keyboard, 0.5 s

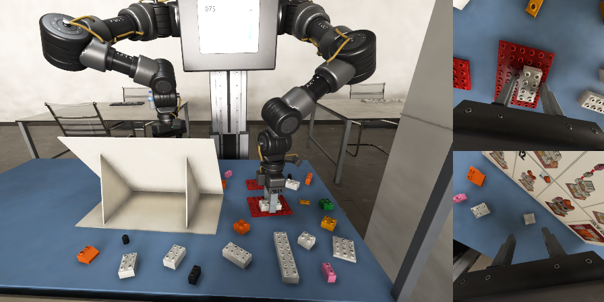R -204 303 716, 0 100 0, -70 1 -72, 52. L 128 412 554, 0 100 1, 9 1 -100, 46. Base. Camera 436, -1 38 92, 100 2 0

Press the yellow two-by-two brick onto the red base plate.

L> d8 r24 s1 e2
